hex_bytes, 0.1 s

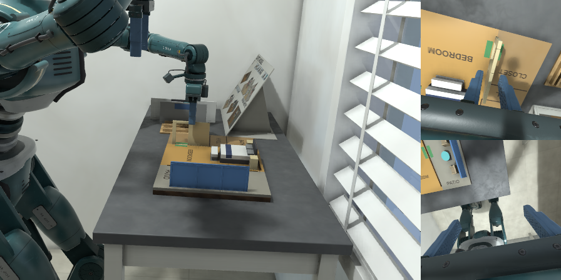R -139 108 931, 0 100 0, 3 0 -100, 110. L -32 378 1384, 0 100 0, 1 0 100, 28. Base. Camera 487, 2 31 95, 100 -7 0

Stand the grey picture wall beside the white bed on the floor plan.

800800800800800800000803894752800800800BF7800800800
